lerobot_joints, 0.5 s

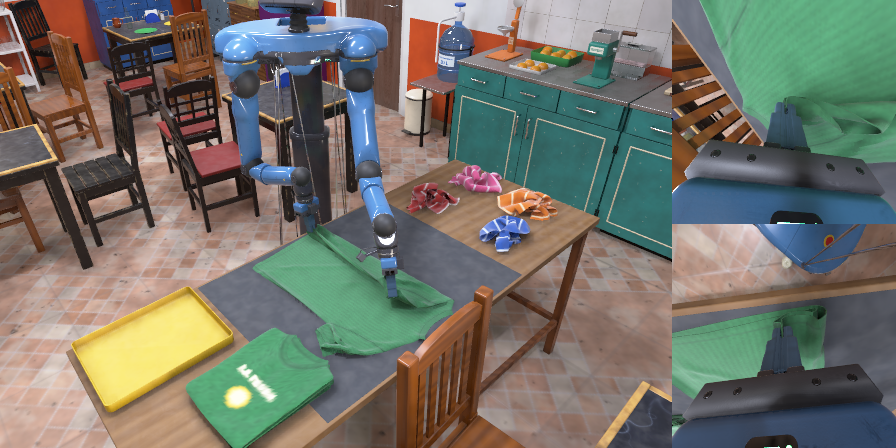R joints -46 -10 118 0 -99 1, 302 17 844, 11 12 -99, -71 70 0, 3. L joints 7 37 58 -4 -70 82, 730 308 880, 40 11 -91, -92 6 -39, 3. Torso joints 700. Base. Camera 1965 186 1981, -83 -3 -56, -2 100 -3
{"right_j1.pos": -46.3, "right_j2.pos": -10.2, "right_j3.pos": 118.4, "right_j4.pos": 0.1, "right_j5.pos": -99.1, "right_j6.pos": 1.1, "right_grip.pos": 3, "left_j1.pos": 6.9, "left_j2.pos": 36.6, "left_j3.pos": 58.1, "left_j4.pos": -3.7, "left_j5.pos": -70.5, "left_j6.pos": 81.6, "left_grip.pos": 3, "t1.pos": 699.8, "forward.pos": 0.0, "left.pos": 0.0, "turn_left.pos": 0.0}

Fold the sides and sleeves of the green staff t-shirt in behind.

{"right_j1.pos": -45.2, "right_j2.pos": -9.7, "right_j3.pos": 116.2, "right_j4.pos": 0.2, "right_j5.pos": -98.3, "right_j6.pos": 0.1, "right_grip.pos": 0, "left_j1.pos": 5.3, "left_j2.pos": 38.5, "left_j3.pos": 48.1, "left_j4.pos": -5.6, "left_j5.pos": -60.2, "left_j6.pos": 92.1, "left_grip.pos": 0, "t1.pos": 699.8, "forward.pos": 0.0, "left.pos": 0.0, "turn_left.pos": 0.0}
